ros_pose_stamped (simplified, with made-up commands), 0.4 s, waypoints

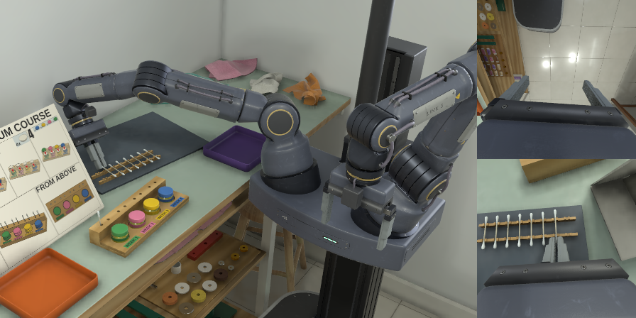R 323 -620 30, 6 60 -80, 100 -10 1, 4. L 396 203 264, 0 0 -100, 0 100 0, 110. Base. Camera 1292 570 977, -69 -50 -52, -61 79 5
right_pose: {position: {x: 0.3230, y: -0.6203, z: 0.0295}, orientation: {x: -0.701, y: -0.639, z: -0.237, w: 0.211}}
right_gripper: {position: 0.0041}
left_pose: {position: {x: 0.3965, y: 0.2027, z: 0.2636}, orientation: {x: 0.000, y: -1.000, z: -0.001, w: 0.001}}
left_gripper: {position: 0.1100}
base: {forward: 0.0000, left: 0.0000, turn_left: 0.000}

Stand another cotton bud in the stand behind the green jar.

right_pose: {position: {x: 0.3228, y: -0.6034, z: 0.0909}, orientation: {x: -0.705, y: -0.646, z: -0.218, w: 0.195}}
right_gripper: {position: 0.0000}
left_pose: {position: {x: 0.3961, y: 0.2030, z: 0.2638}, orientation: {x: 0.000, y: -1.000, z: 0.000, w: 0.001}}
base: {forward: 0.0001, left: 0.0000, turn_left: 0.000}
